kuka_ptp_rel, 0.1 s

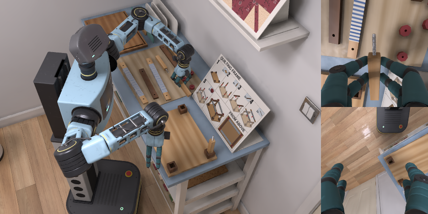R joints -12 125 35 122 129 -87 -45, 359 -249 1138, 0 0 -100, 0 100 0, 112, tips 19 -66 131, 19 66 131, -19 66 131, -19 -66 131. L joints 106 71 -116 110 -89 83 76, 423 342 928, -7 5 -100, 78 63 -2, 15, tips 18 15 129, 19 -16 130, -19 -15 131, -19 16 130. Torso joints 704. Base. Camera 447 -971 2259, -6 64 -76, 99 11 1

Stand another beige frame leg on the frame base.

R: PTP_REL {A1 0.08, A2 -0.01, A3 0.03, A4 0.06, A5 0.04, A6 -0.04, A7 0.05}
L: PTP_REL {A1 -0.35, A2 -5.70, A3 0.42, A4 -3.12, A5 5.58, A6 3.89, A7 9.40}
L: GRIP(0.1)
